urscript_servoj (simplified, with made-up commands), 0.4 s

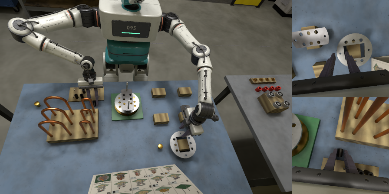R joints 100 57 -125 134 49 -63 -95, 409 -219 16, 40 3 -91, 7 -100 0, 27. L joints 96 21 -111 38 108 -83 -73, 638 279 82, 0 0 -100, 100 4 0, 37. Torso joints 326. Base. Camera 898 -77 872, -52 18 -84, 11 98 15
right: servoj([1.7472, 0.9982, -2.1755, 2.3463, 0.8589, -1.1076, -1.6556])
right: rq_move(202)
left: servoj([1.6668, 0.3683, -1.9336, 0.6596, 1.8854, -1.4465, -1.2748])
left: rq_move(180)
set_torso([0.326])
set_base([0.000, 0.000, 0.0000])

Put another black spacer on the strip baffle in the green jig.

right: servoj([1.7457, 0.9977, -2.1758, 2.3461, 0.8558, -1.1069, -1.6547])
right: rq_move(238)
set_base([0.000, 0.000, -0.0002])
